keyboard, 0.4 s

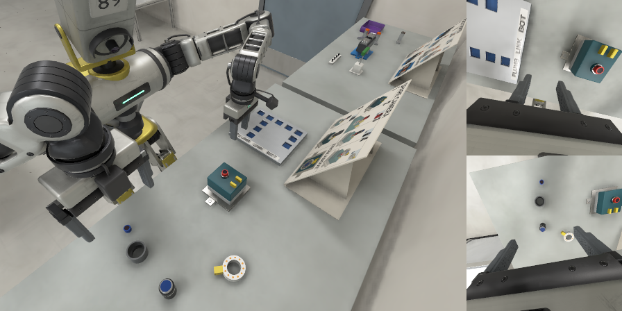R -168 367 196, 0 100 0, 57 0 82, 110. L 46 525 548, 0 100 -1, -57 -1 -82, 50. Base. Camera 665, 4 76 65, 100 -5 0

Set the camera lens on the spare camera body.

L> d22 f10 w73 x1
